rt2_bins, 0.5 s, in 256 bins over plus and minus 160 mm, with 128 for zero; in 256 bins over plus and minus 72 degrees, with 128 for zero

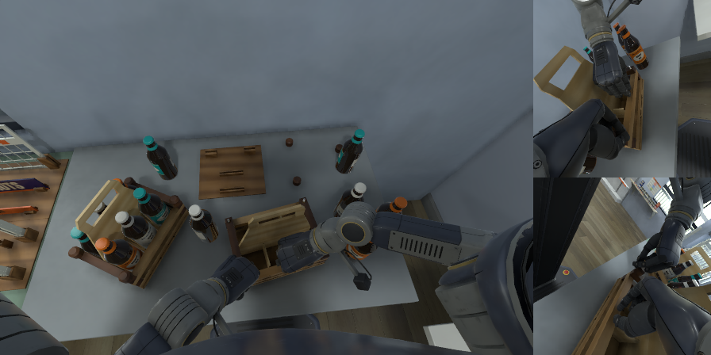R 230 -84 87, 11 4 -99, -26 97 1, 0, tips 15 36 124, 16 58 126, 6 44 74, -9 40 67, -21 39 59. L 186 34 109, -1 0 -100, -68 73 0, 0, tips 9 -43 121, 19 -41 120, 6 -45 64, -10 -43 57, -21 -41 52. Base. Head -6 60. Camera 96 -6 773, 50 -5 -87, -10 -99 0

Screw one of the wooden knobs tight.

0 128 128 128 128 128 128 255 128 128 128 128 128 128 128 128 128 128 128 128 128 128 128 130 130 146 128 128 136 246 127 141 132 126 114 132 128 129 133 128 129 133 128 130 133 128 128 128 128 128
